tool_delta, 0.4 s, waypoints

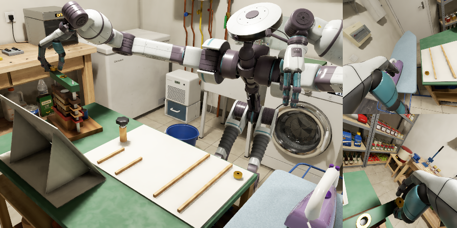R -509 417 1305, 0 100 0, -99 0 16, 34, tips 21 31 153, 34 85 154, 9 85 154. L 412 398 996, 0 100 0, 18 0 98, 119, tips 21 14 152, 30 -130 154, 6 -130 154. Camera 684, 1 44 90, 100 -3 0

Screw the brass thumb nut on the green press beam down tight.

R499501500501500412502t500499500i500501500m500501500 L500500500
